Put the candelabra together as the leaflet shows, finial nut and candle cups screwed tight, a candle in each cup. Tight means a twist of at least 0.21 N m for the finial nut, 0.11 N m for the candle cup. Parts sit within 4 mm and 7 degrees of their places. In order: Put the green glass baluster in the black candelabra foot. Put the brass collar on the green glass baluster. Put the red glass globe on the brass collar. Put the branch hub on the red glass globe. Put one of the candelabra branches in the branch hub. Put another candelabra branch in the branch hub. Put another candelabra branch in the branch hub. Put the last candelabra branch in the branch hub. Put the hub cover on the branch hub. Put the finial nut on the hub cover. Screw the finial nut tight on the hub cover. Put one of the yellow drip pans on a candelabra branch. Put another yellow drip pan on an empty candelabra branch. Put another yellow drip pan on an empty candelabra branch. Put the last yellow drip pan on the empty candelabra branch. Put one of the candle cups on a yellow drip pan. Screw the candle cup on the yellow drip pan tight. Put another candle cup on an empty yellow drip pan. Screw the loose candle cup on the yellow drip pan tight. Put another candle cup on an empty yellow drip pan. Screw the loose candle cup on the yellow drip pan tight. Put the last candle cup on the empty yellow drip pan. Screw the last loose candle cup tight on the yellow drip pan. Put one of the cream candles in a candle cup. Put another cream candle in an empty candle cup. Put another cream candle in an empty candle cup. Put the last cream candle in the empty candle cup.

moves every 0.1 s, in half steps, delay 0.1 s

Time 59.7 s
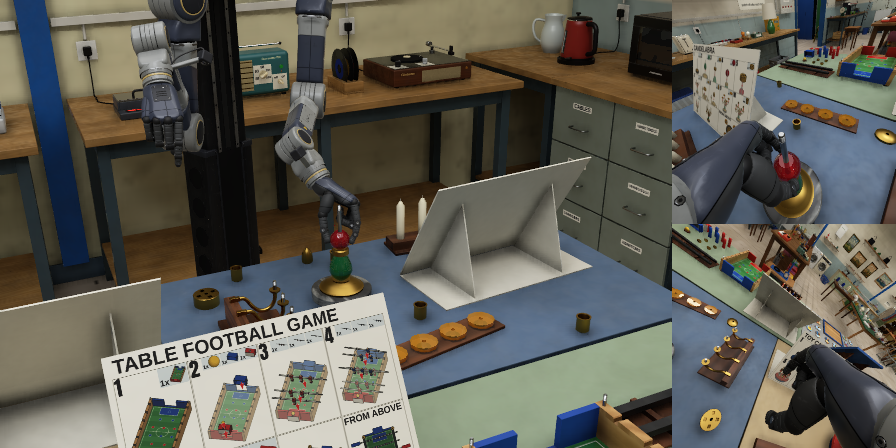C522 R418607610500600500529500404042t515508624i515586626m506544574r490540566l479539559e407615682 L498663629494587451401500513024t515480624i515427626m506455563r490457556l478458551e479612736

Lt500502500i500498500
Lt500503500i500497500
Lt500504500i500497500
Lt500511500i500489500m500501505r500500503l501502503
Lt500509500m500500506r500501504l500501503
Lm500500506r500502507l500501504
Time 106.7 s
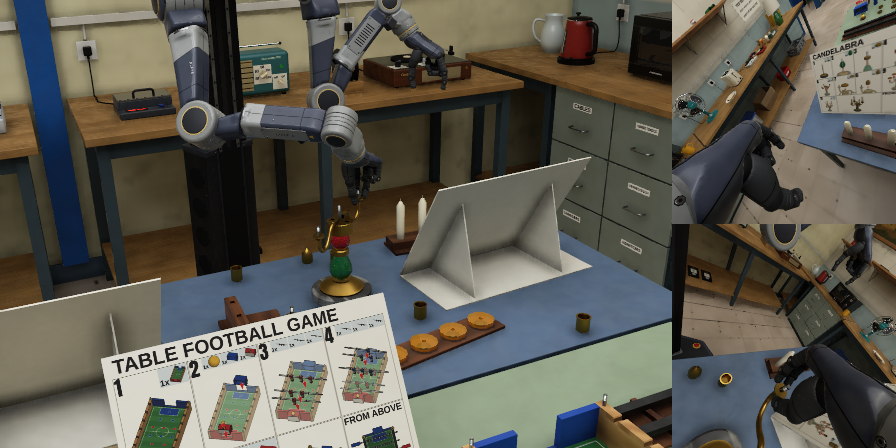C522 R508648654503600508539491591019t515529625i524562626m505564626r490543556l478542551e426602643 L560607751500600500404500530043t515493624i515413626m506456574r490460566l479461560e490614744

Rt500493500i500509500m500508500r500499502l500499501
Rt500489500i500513500m500511500r500496504l501497503
Rm501508500r500499505l501498505
Rr500499503
Rr499501504l500500502
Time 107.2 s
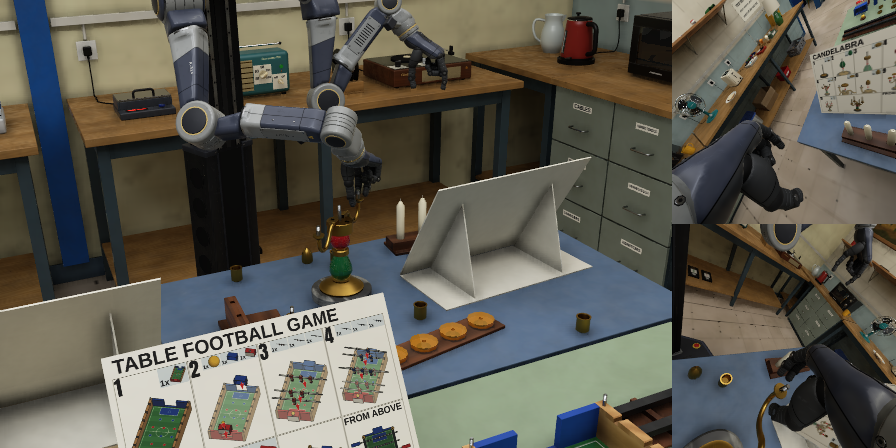C522 R508648654503600508539491591042t515518624i524575625m506575625r490541560l479539555e426602643 L560607751500600500404500530043t515493624i515413626m506456574r490460566l479461560e490614744

Rr500500503l500501503
Rr500501503l500500503
R498484501r500500502l500500502
R498462501l500500502
R498438501r500499501
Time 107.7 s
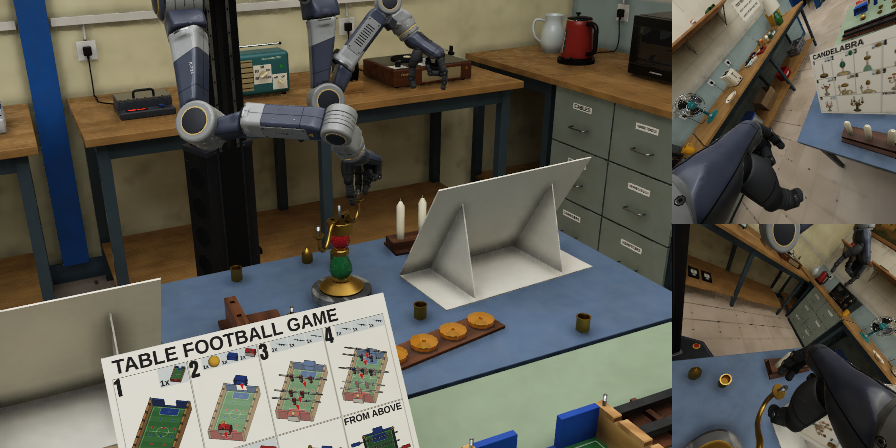C522 R508646654503600508539491592044t515517624i524576625m506576625r490541564l478539558e426602642 L560607751500600500404500530043t515493624i515413626m506456574r490460566l479461560e490614744

R499420503r500499501l501500501
R498416501e507480474
R498424501e508478476
R496438501r500500501e510482481
R498454501
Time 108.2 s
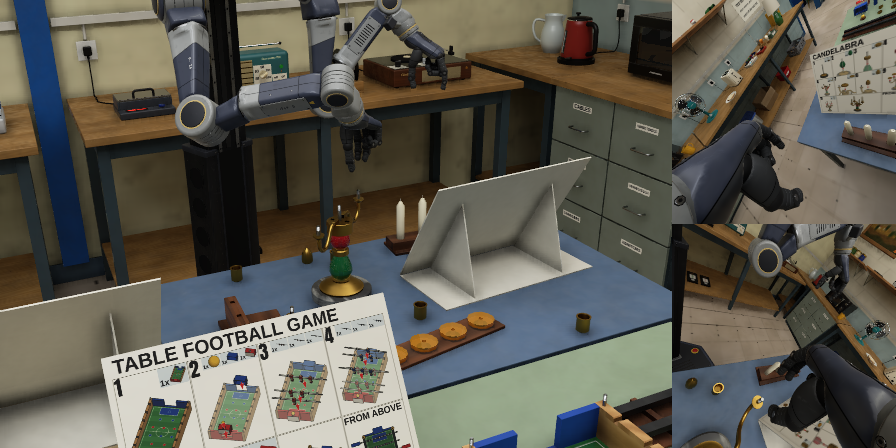C522 R508625654503600508539491591044t515517624i524576625m506576625r490540565l479539560e427598638 L560607751500600500404500530043t515493624i515413626m506456574r490460566l479461560e490614744

R498472501
R498486501
hold
hold
hold
B503500500
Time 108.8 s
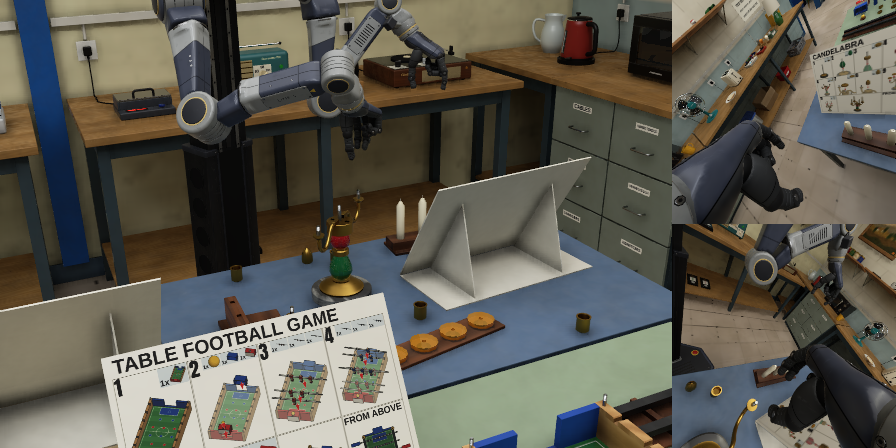C522 R508620653503600508539491591044t515517624i524576625m506576625r490540566l479539560e429596636 L560607751500600500404500530043t515493624i515413626m506456574r490460566l479461560e490614744

B511501500
B522503500
B533505500
B541506500
B547506500
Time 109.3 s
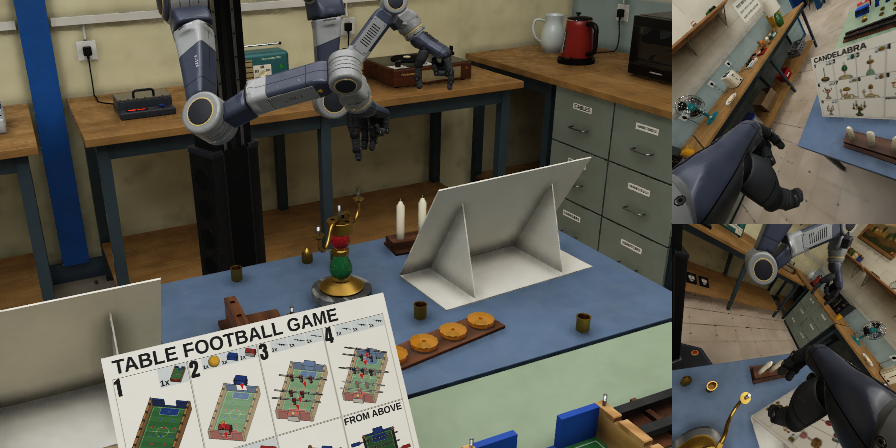C522 R514620649504600508539491592044t515517624i524576625m506576625r490540566l479539560e436596630 L565607747501600499404501530043t515493624i515413626m506456574r490460566l479461560e497614738

B548506500
B546506500
B541505500
R490496508 B534504500
B524503500
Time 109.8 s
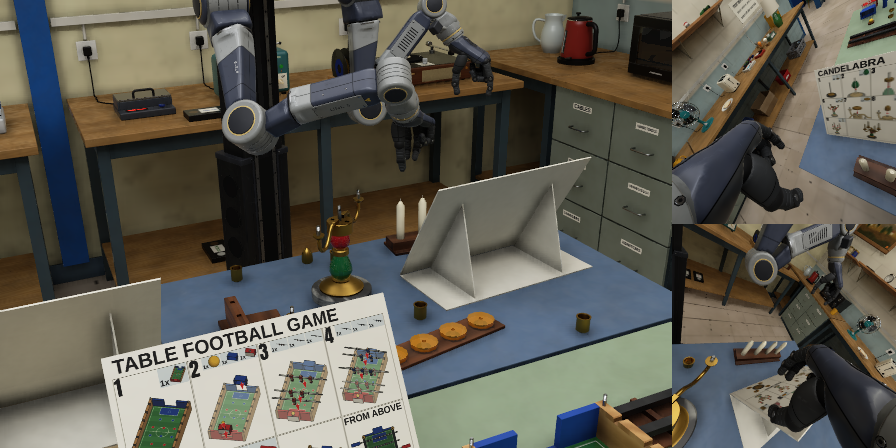C522 R536621632503600509539491591044t515517624i524576625m506576625r490540566l479539560e455596615 L587608730500600500404500530043t515493624i515413626m506456574r490460566l479461560e517614723

B512502500
hold
hold
hold
hold
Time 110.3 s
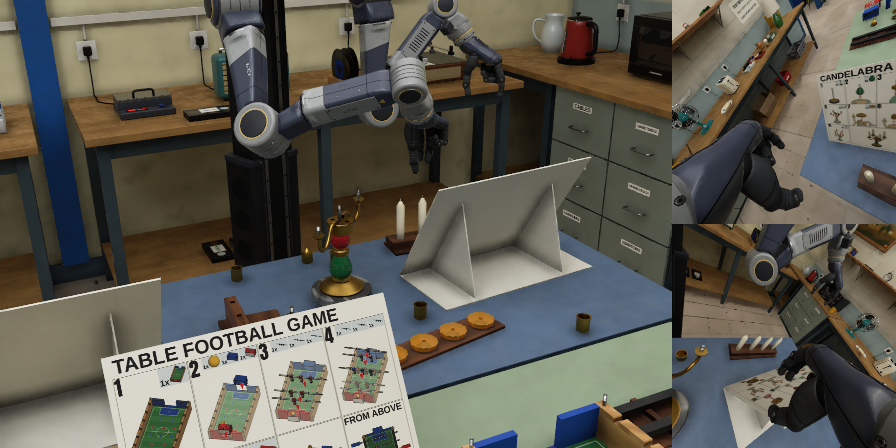C522 R540620629503600508539491591044t515517624i524576625m506576625r490540566l479539560e460596611 L591607727500600500404500530043t515493624i515413626m506456574r490460566l479461560e522614719

hold
hold
hold
hold
hold
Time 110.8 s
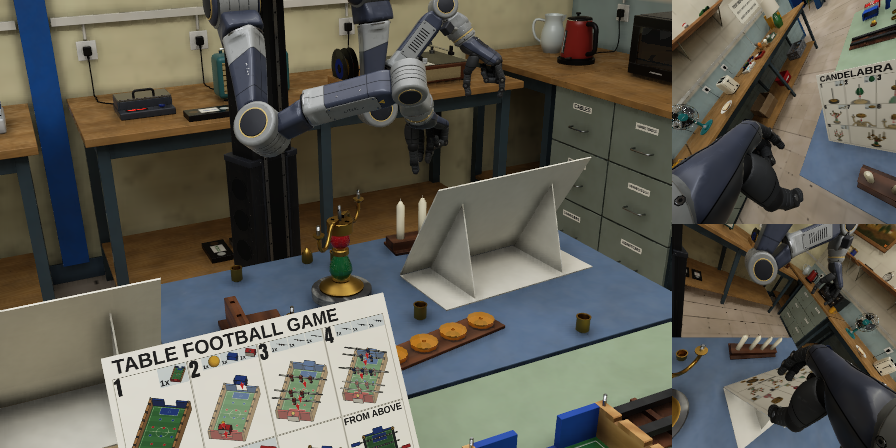C522 R541621628503600509539491591044t515517624i524576625m506576625r490540566l479539560e461596611 L592607726500600500405500530043t515493624i515413626m506456574r490460566l479461560e522614719

R492496501500502500500
R476490483498510501500
R456484465498520501500
R434488453498524501500
R421498445498526501500
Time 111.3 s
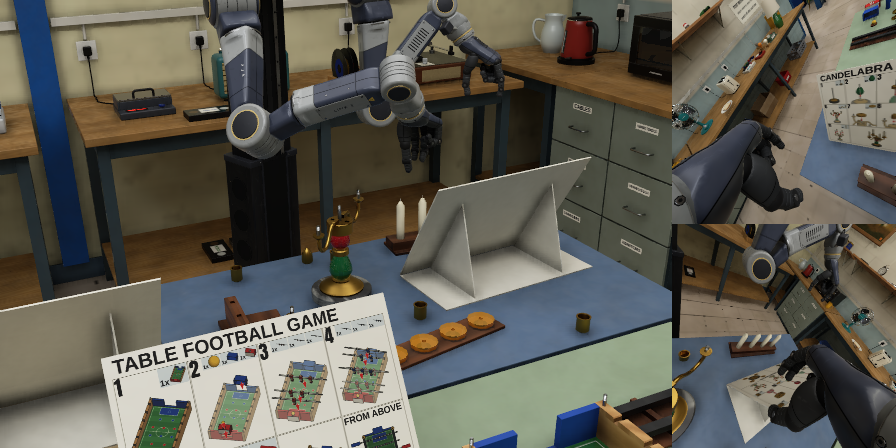C522 R536618625503600507546492588044t515517624i524576625m506576625r490540566l479539560e456598611 L592607727500600500404500530043t515493624i515413626m506456574r490460566l479461560e522614719

R415506441496526501500
R415514441497526503500
R417520442499526503500e444518533
R419526441499524503500
R421532441497522503500 L500500500
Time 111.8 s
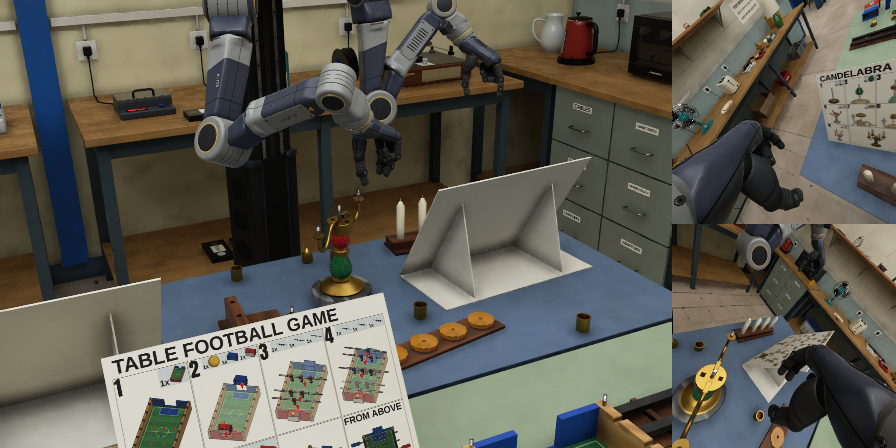C522 R513621608504600505567494574044t515517624i524576625m506576625r490540566l479539560e439604620 L591607727500600500404501530043t515493624i515413626m506456574r490460566l479461560e522614719

R422536442497522503500
R422540444497524503500
R423546446497522503500
R427554451499522503500
R432560451499522503500
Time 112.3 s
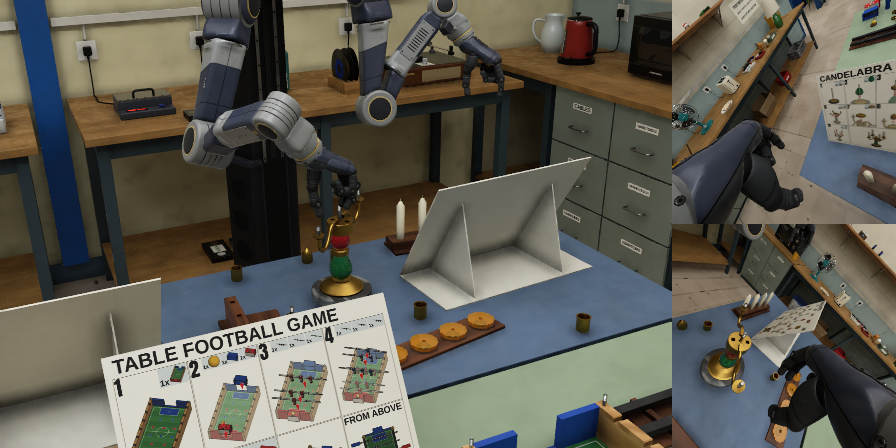C522 R492632592503600502582497557044t515517624i524576625m506576625r490540566l479539560e430608630 L592607726500600500404500530043t515493624i515413626m506456574r490460566l479461560e522614719

R438568456497520503500
R447574463497518503500e487502516
R456576470499516503500
R463574478499512503500
R475568484498510501500
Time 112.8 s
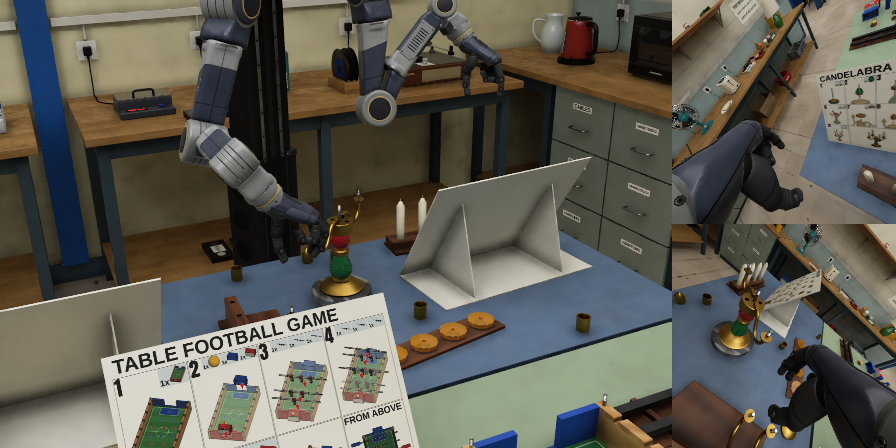C522 R476651580501600501591499541044t515517624i524576625m506576625r490540566l479539560e427610635 L592607726500600500404500530043t515493624i515413626m506456574r490460566l479461560e522614719

R486560491498508501500
R492546495498506501500
R495534498
R496518501498502501500
hold
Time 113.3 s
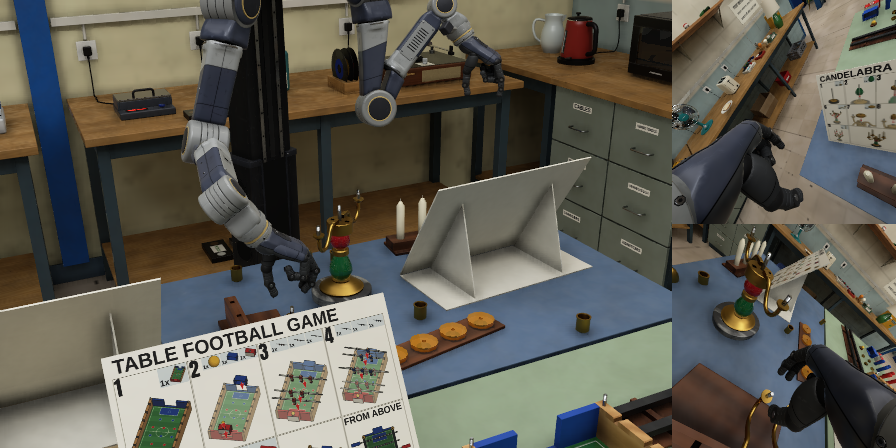C522 R472667577501600500594499535044t515517624i524576625m506576625r490540566l479539560e428610636 L592607726500600500404500530043t515493624i515413626m506456574r490460566l479461560e522614719

hold
R501498502
R501502502
R501518497501500497500
R502536495502500493500
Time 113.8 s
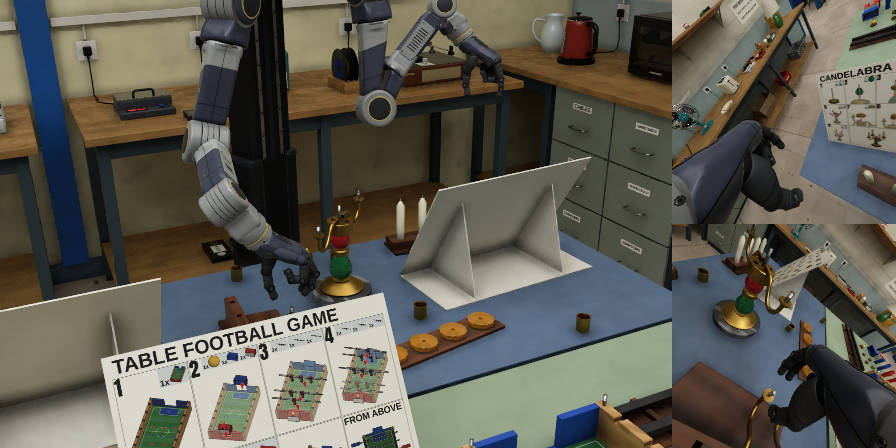C522 R472668577500600500594500535044t515517624i524576625m506576625r490540566l479539560e428610637 L592607726500600500404500530043t515493624i515413626m506456574r490460566l479461560e522614719

R502544495502500493500
R501540497
R501532502
R499522503
R499510503
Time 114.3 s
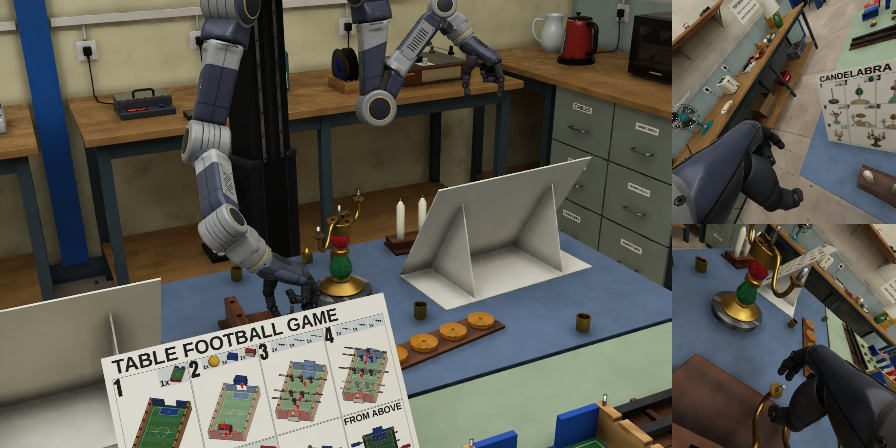C522 R473677576504600501594496535044t515517624i524576625m506576625r490540566l479539560e429609633 L592607726500600500404500530043t515493624i515413626m506456574r490460566l479461560e522614719

R499502503
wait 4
R501498502
hold
hold
hold
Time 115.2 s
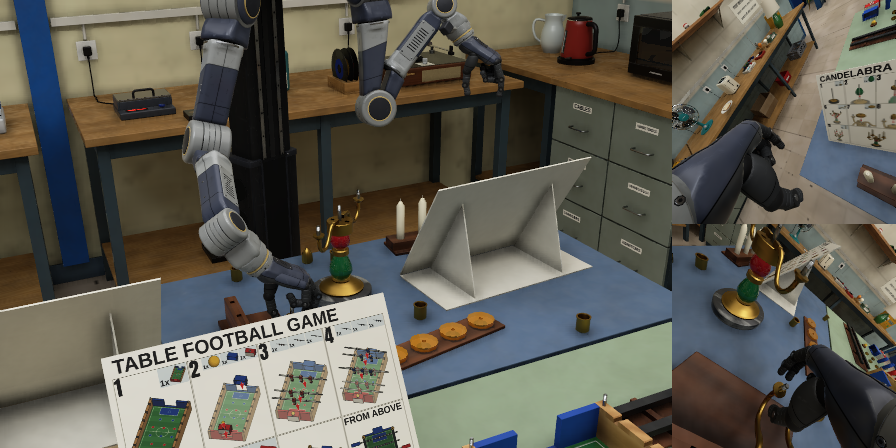C522 R473680576504600501594496535044t515517624i524576625m506576625r490540566l479539560e429609633 L592607726500600500404500530043t515493624i515413626m506456574r490460566l479461560e522614719

Rt500505500i500495500m500495500
hold
Rt500505500i500495500m500495500
Rt500504500i500495500m500495500
Rt500504500i500495500m500495500
Rt500504500i500495500m500495500
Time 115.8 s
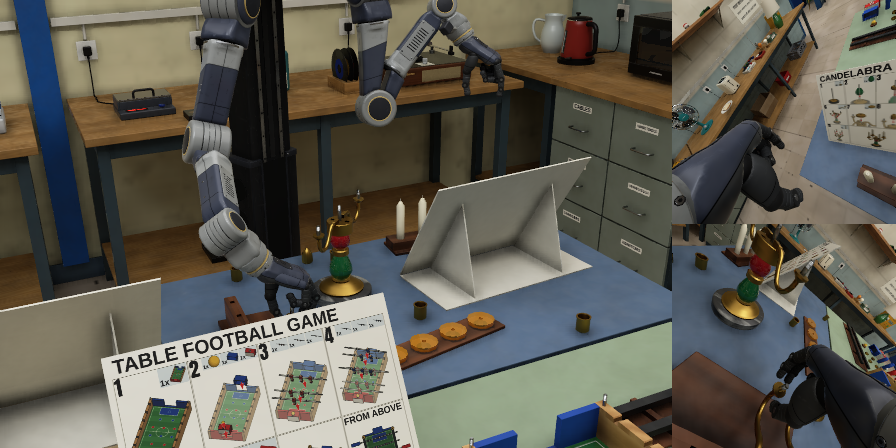C522 R473680576504600501594496535031t515523624i524569625m506569625r490540566l479539560e429609633 L592607726500600500404500530043t515493624i515413626m506456574r490460566l479461560e522614719

Rt500504500i500495500m500495500
Rt500504500i500495500m500495500
Rt500505500i500495500m500495500
Rt500505500i500494500m500495500
Rt500504499i499497499m500498499
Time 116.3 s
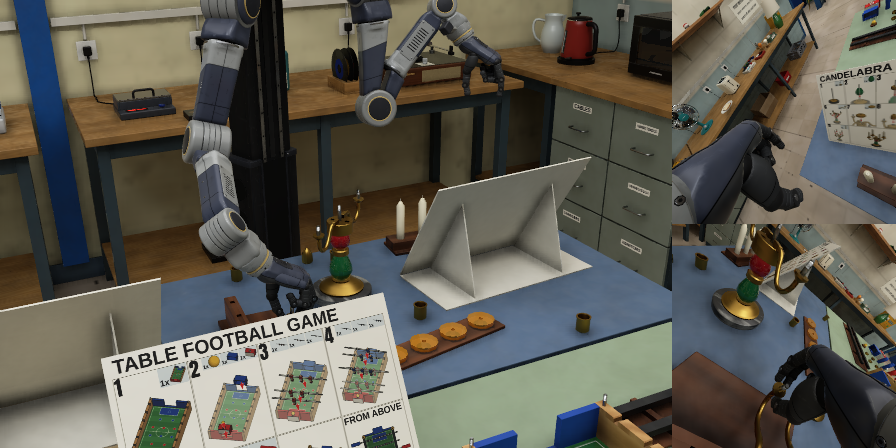C522 R473680576504600501594496535019t515528625i524563626m506562626r490540566l479539560e429609633 L592607726500600500404500530043t515493624i515413626m506456574r490460566l479461560e522614719

Rt501514496i498493497m500494497r500500498l500500498
Rt502523492i497489496m499490495r500500497
Rt503526490i498487495m499489494r500500497l500500497
Rt503526490i498486495m499487494r500500497
Rm500488495r500500497l501501498
Rr500500497l501501498
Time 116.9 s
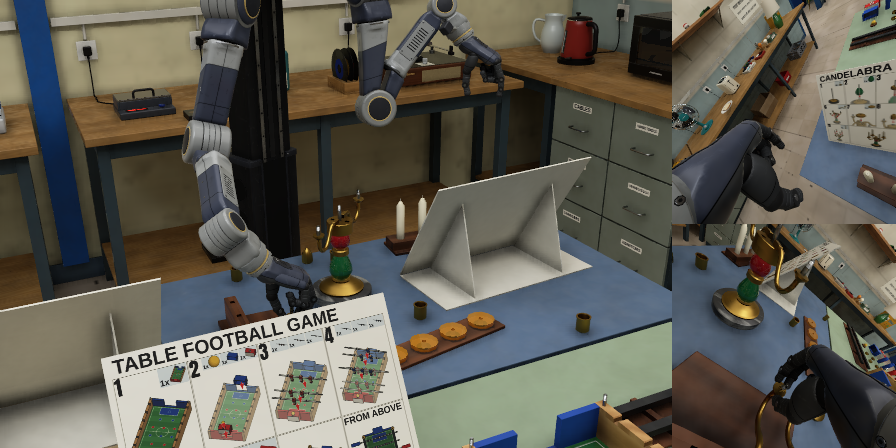C522 R473680576504600501594496535015t515531624i524562625m506560624r490540563l479539557e429609633 L592607726500600500404500530043t515493624i515413626m506456574r490460566l479461560e522614719

Rt503521493i497487496m500490496r500500497l501501498
Rt502517495i498489497m499492497l500500498
Rr500501497l500500498
R499500503l500500498
R499498503501500502500t502518494l500501498
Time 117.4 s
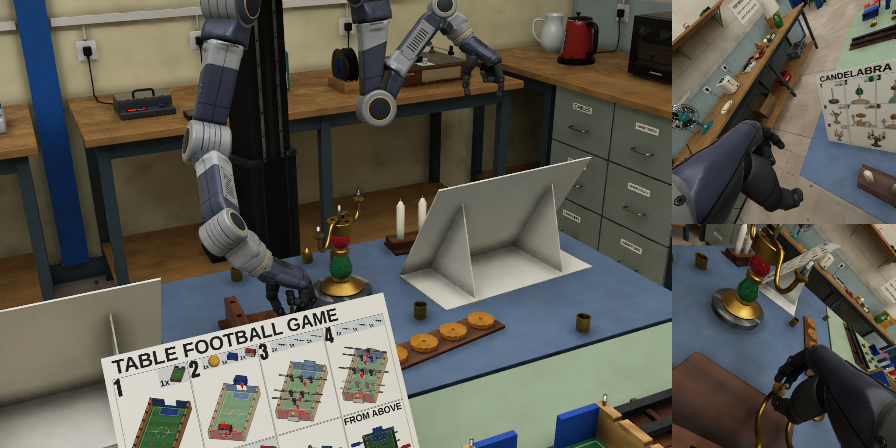C522 R473680576504600501594496535016t515530624i524562626m506560625r490540559l479540554e429609633 L592607726500600500404500530043t515493624i515413626m506456574r490460566l479461560e522614719

R501496502500500504500
R500492500498500505500r499501499l500501499
R501488502
R499484503
R499480503i497489496r500501499
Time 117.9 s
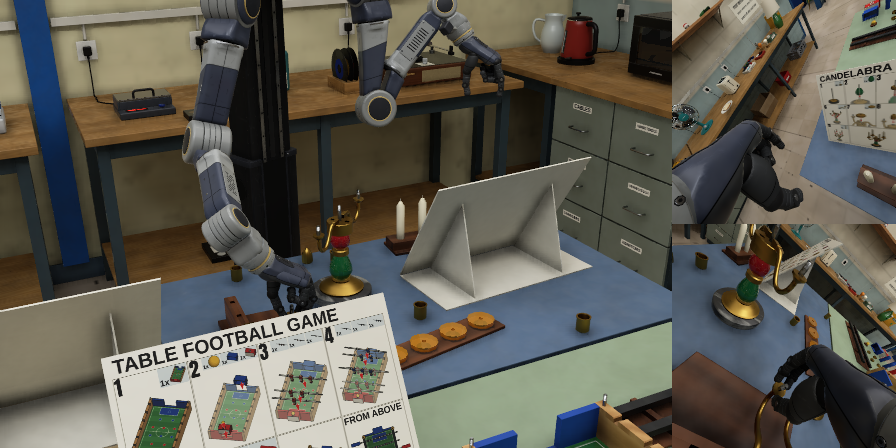C522 R473678576501600500594499535015t515530624i525561626m505560625r490542557l478542551e429609634 L592607726500600500404500530043t515493624i515413626m506456574r490460566l479461560e522614719

R499474503
R499470503t502519494
R499476503t502522492i498487495m501492496
R499488503t503525491i498486495m500490496
Rt503526490
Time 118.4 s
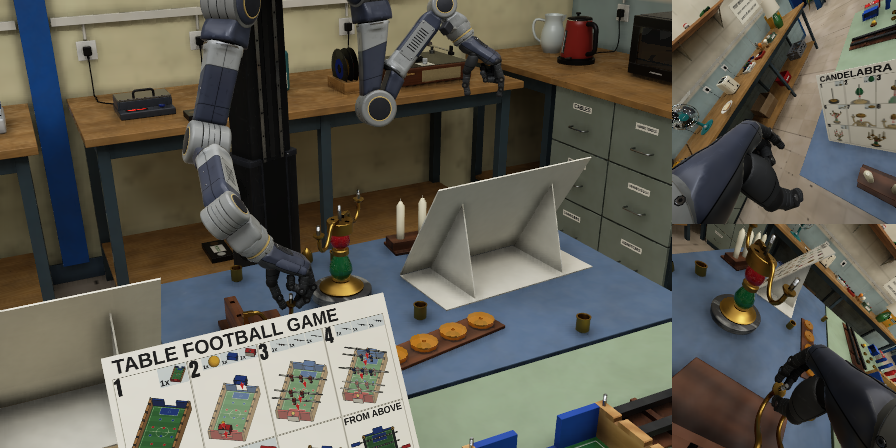C522 R473672576501600500594499535015t515530624i524561626m506560625r490543556l478542551e429610635 L592607726500600500404500530043t515493624i515413626m506456574r490460566l479461560e522614719

Ri497486495
hold
R501486502
R501462502
R511444496500502500500e491496493
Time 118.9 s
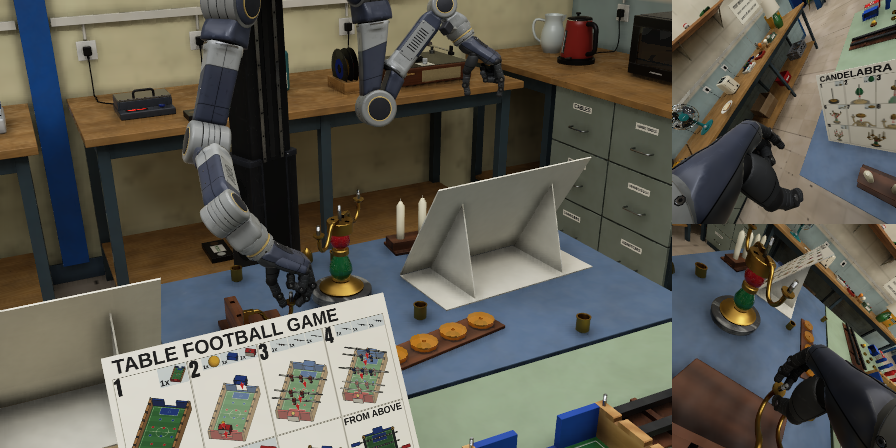C522 R473671576501600500594499535015t515531624i525561626m505559625r490543556l478542551e429610635 L592607726500600500404500530043t515493624i515413626m506456574r490460566l479461560e522614719

R531434481500506500500
R550428474500510500500
R563428475500514500500
R570430486500518500500
R575434499501520497500i496485494
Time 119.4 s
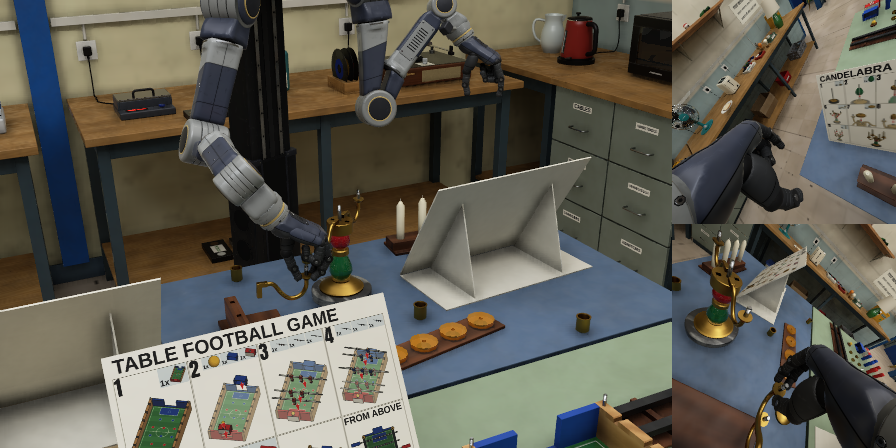C522 R483654571501600500596499528014t515531624i525561626m505559625r490543556l478542551e429608629 L591607726500600500404500530043t515493624i515413626m506456574r490460566l479461560e522614719

R580440512501522497500
R582446524499526498500
R582454539499528498500
R582464550501530497500
R577474560501530497500e518514529
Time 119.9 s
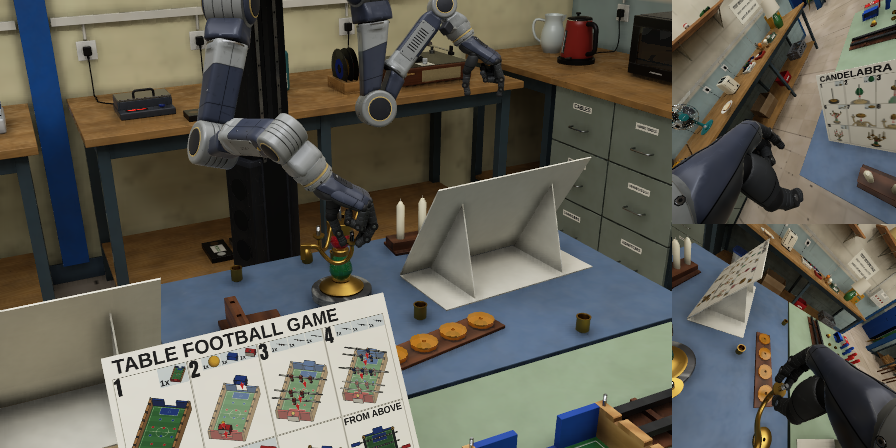C522 R505638575502600501600498506015t515531624i523562626m505559625r490543556l478542551e434608629 L592607726500600500404500530043t515493624i515413626m506456574r490460566l479461560e522614719

R571484571499532498500e514518542
R560492582499532496500
R547498589500530496500
R533506590501528497500t502525490
R514514587499524498500
